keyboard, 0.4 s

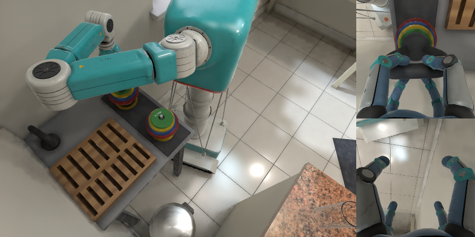R 110 1001 1042, 0 100 0, -22 0 98, 109, tips 0 -61 123, 61 0 123, 0 62 124, -61 0 123. L -241 687 594, 0 100 1, 7 1 -100, 34, tips 0 24 122, 22 0 121, 0 -23 122, -21 0 121. Base. Camera 1670, 2 88 47, 100 -2 0

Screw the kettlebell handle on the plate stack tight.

R> x1 L> z5 thumb 0 15 5 index 17 -1 6 middle 0 -21 8 ring -17 -1 6
